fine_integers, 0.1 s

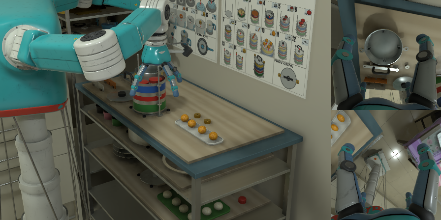R 366 -332 289, 0 0 -100, -92 -40 0, 126, tips 0 -83 117, 83 0 117, 0 83 117, -83 0 117. L 542 518 142, 0 0 -100, 94 -35 0, 126, tips 0 81 118, 81 0 117, 0 -82 117, -82 0 118. Base. Camera 63 -1543 750, 24 89 -39, 96 -27 -2
36627,-33239,28909,26212,-17237,25,12610,0,-8295,11733,8261,0,11723,0,8311,11740,-8268,0,11739,54160,51812,14232,25792,17862,8,12610,0,8125,11777,8146,0,11736,0,-8177,11746,-8181,0,11788,0,0,0

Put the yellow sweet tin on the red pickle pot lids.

36595,-33269,28905,26212,-17237,20,12610,0,-8291,11737,8268,0,11673,0,8304,11747,-8260,0,11746,54283,52202,13950,25420,18449,127,12610,0,8138,11768,8148,0,11731,0,-8166,11727,-8212,0,11717,1,1,0
